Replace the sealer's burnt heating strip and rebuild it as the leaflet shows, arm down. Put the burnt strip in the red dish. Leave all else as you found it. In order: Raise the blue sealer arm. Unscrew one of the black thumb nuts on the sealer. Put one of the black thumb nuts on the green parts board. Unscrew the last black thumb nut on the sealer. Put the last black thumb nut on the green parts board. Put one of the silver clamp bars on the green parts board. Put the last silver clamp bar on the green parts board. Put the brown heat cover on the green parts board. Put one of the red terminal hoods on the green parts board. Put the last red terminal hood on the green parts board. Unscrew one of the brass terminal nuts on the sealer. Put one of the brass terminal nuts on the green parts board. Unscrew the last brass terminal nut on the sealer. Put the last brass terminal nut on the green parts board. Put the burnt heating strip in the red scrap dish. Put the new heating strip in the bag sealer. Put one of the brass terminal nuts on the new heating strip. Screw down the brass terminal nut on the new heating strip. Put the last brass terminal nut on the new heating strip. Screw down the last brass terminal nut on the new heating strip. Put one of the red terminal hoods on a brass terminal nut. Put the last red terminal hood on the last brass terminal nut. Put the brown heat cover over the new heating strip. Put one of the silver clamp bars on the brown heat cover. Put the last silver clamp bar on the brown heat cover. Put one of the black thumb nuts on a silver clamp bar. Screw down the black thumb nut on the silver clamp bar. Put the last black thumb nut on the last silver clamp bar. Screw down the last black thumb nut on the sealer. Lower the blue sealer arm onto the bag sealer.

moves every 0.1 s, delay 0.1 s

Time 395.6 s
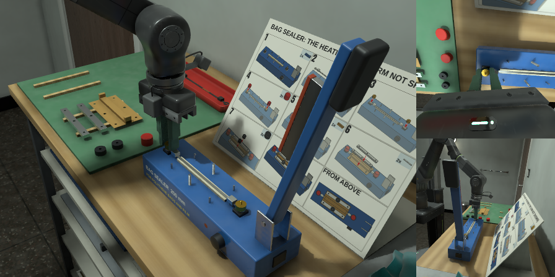C534 R482628429500600501568500427017e416506413

hold
R499499500500501500500
hold
hold
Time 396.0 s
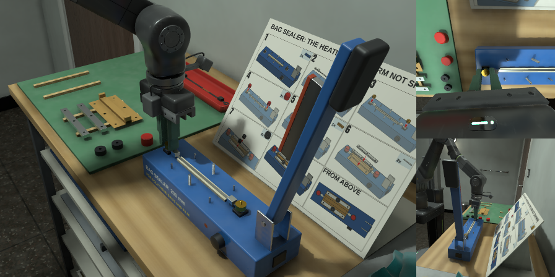C534 R482628429500600501566500425017e416506413

hold
R499499500500499500515
R499499500500499500512
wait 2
R500499499500498500500
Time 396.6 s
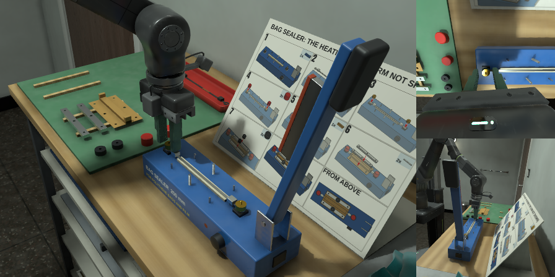C534 R482628430500600500566500425029e415506413

R500499499500490500500
R499500499500480500500
R499500499500465500500
R499500499500454500500
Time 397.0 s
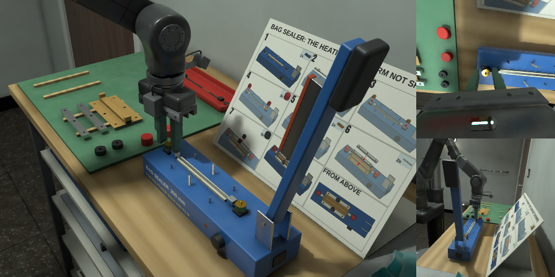C534 R482628429500600500581500441029e416506413

R499499499501449500500
R499499499501448500500
R500499499500447500500
R500500500500447499500
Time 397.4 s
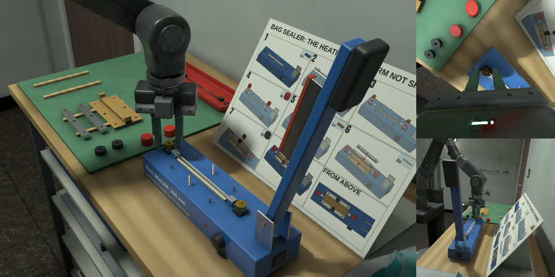C534 R482628429499600501599500512029e416506413

R500500500500448499500
R499499499500448500500
R499499499500448500500
R499499499500448500500
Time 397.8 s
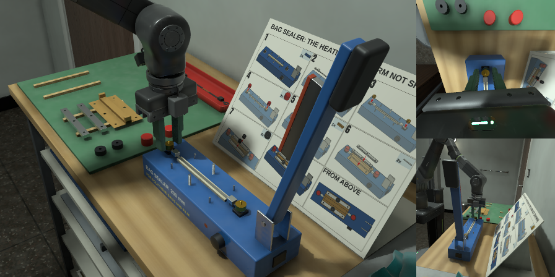C534 R482628430500600500562500579029e416506413

R499499499500447500500
R500500500500447500500
R500500500501448500500
R499500499501448500500
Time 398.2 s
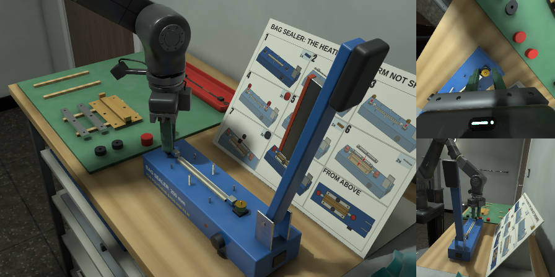C534 R482628430500600500489500599029e416506413

R499499498500447499500
R499499499500447499500
R500499500500448500500
R500500499500448500500
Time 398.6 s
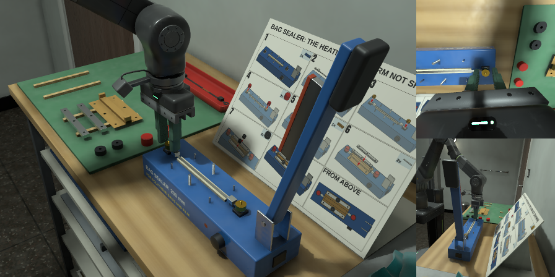C534 R482628430500600501422499563029e416506413

R499500499500448500500
R499499499500448499500
R499499500500447499500
R499499499500447500500
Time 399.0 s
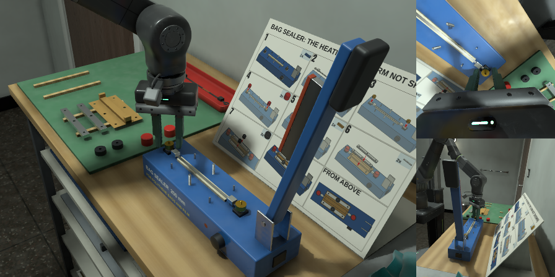C534 R482628429500600500400500491029e416506413

R499500499500448500500
R500500499501448500500
R500500500501448500500
R500499499500448499500
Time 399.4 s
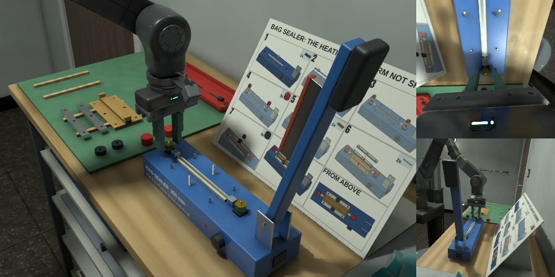C534 R482628429499600501436500423029e416507413

R499499499500447499500
R499499499500449500500
R499500500500462500500
R499500500501476500500
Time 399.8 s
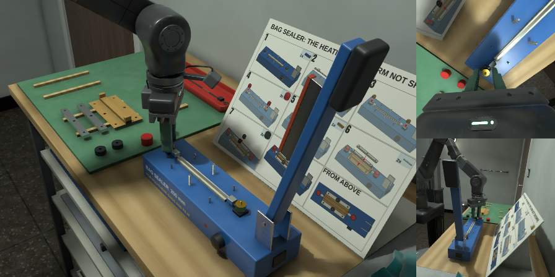C534 R482628429500600500505500400029e416506413

R499499499501488500500
hold
hold
R500500500500500500471
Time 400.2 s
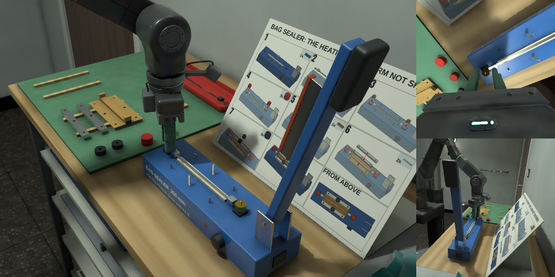C534 R482628429499600501520501402029e416506412

hold
R499499499
R499499499
hold
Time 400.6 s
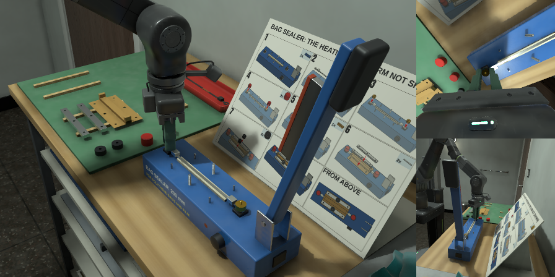C534 R482628429499600501520501402017e416506412

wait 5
R498499500
hold
hold
hold
R498500500500502500500
R498500500500510500500
R498500500500520500500
R498500500500534500500
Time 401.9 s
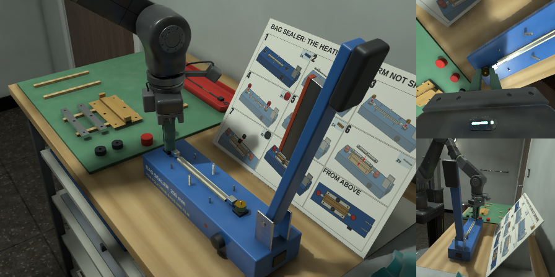C534 R482628429500600501511501401017e416506412

R498500500500546501500
R498500500500552501500
R498500500500553501500
R498500500500552501500
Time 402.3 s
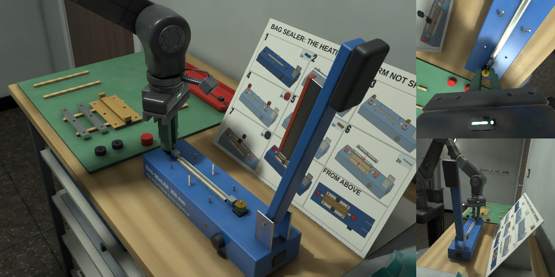C534 R482628429500600501447501415017e416506412

R498500500500552501500
R498500500500553501500
R498500500500553501500
R498500500500553501500
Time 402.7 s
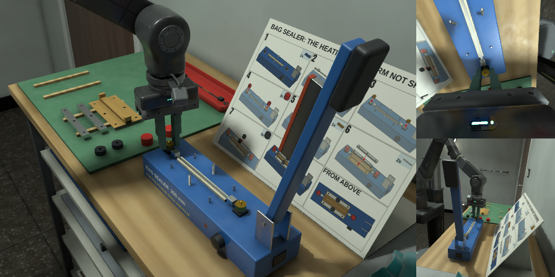C534 R482628429501600501403501476017e415506413

R498500500500553501500
R498500500500553501500
R498500500500553501500
R498499500501552501500
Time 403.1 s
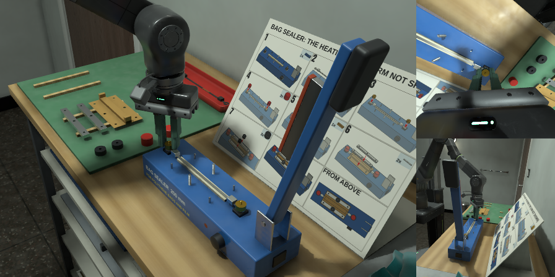C534 R482628429501600500414501551017e415506413

R498499500501552501500
R498499500501553501500
R498499500500553501500
R498499500501553501500
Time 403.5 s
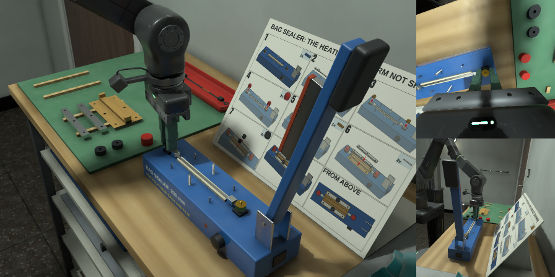C534 R482628430501600500474500597017e415506413

R498499500501553501500
R498499500501552501500
R498499500500552501500
R498499500500553501500
